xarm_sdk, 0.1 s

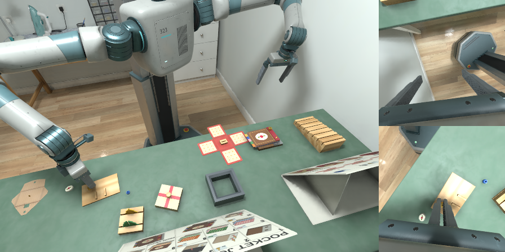R 254 -596 27, 1 -1 -100, 100 1 1, 8. L 446 374 112, -22 5 -97, -54 -84 8, 128. Base. Camera 804 -549 707, -52 46 -72, 70 71 -4
right.set_servo_cartesian([253.5, -595.6, 26.6, 179.4, 0.4, 90.8])
right.set_gripper_position(54)
left.set_servo_cartesian([446.1, 374.4, 111.9, 175.5, 12.5, -33.8])
left.set_gripper_position(850)
base.move(0.0, 0.0, 0.0)

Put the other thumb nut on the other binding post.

right.set_servo_cartesian([252.5, -596.5, 28.9, 180.0, -0.1, 90.8])
right.set_gripper_position(58)
left.set_servo_cartesian([446.5, 373.5, 112.5, 175.6, 12.5, -33.7])
